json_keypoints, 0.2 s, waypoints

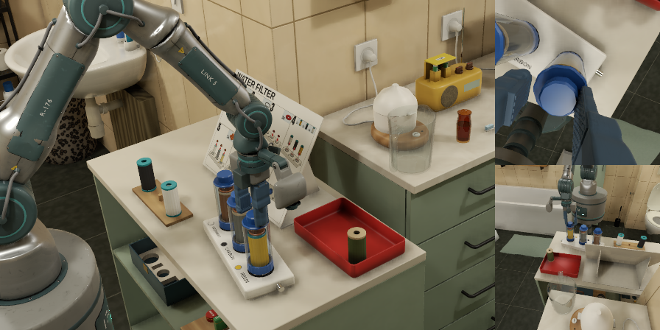R 516 115 961, 0 0 -100, 48 -88 0, 48. Base. Camera 394 -1164 1838, 7 86 -50, 99 -14 -10
{"arm": {"points": [515.9, 114.6, 1081.0, 499.3, 144.5, 961.1, 531.9, 84.9, 961.0]}, "base": [0.0, 0.0, 0.000]}

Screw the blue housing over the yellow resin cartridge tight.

{"arm": {"points": [522.5, 117.9, 1083.0, 496.8, 140.4, 963.1, 547.4, 95.2, 963.0]}, "base": [0.4, 0.8, 0.000]}
